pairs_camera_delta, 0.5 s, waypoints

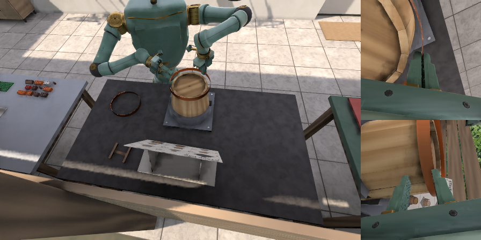R -60 -259 999, 82 57 -11, 15 -39 -91, 36. L 132 -272 977, 13 45 88, 71 -66 23, 2. Base. Camera 943, -6 -52 -85

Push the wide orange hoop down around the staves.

R: position x=+17 y=+13 z=+1 rotation rx=+0.1 ry=+0.2 rz=+0.4 | L: position x=+1 y=+10 z=+15 rotation rx=-0.5 ry=-0.2 rz=+0.1 grip=-2 | base forward=+0 left=+0 turn_left=+0.0
